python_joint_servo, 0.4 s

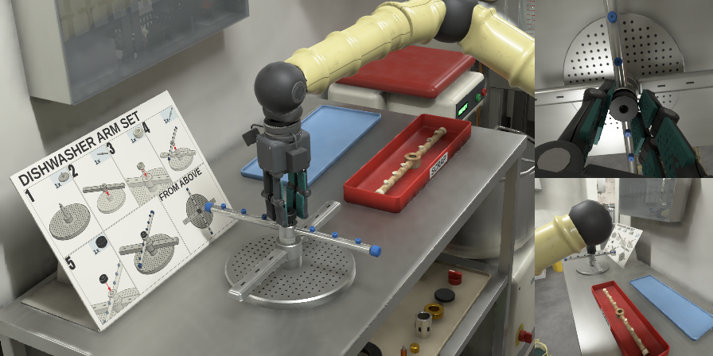R joints 115 10 84 93 -65 -87 -76, 650 189 134, 0 0 -100, -40 -92 0, 31. Torso joints 455. Camera -93 1357 906, 49 -74 -46, -85 -53 -6
arm.servo_j([2.014, 0.180, 1.460, 1.624, -1.134, -1.525, -1.325])
arm.gripper.move(0.031)
torso.move(0.455)

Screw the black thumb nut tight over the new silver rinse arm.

arm.servo_j([2.110, 0.166, 1.344, 1.625, -1.039, -1.430, -0.508])
arm.gripper.move(0.000)
